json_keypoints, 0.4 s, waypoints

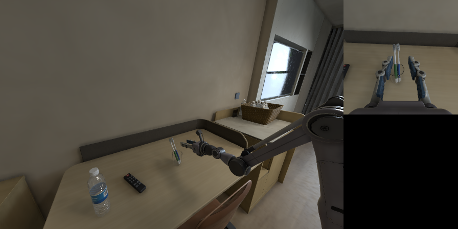R 591 16 195, 96 6 -26, 6 -100 -1, 40. Camera 80 432 592, 82 -49 -30, -52 -86 0
{"arm": {"points": [475.3, 8.4, 225.3, 589.3, 45.7, 195.0, 592.8, -14.6, 194.3]}}

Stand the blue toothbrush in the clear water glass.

{"arm": {"points": [465.2, 7.6, 239.8, 579.3, 44.9, 210.0, 582.9, -15.3, 209.3]}}
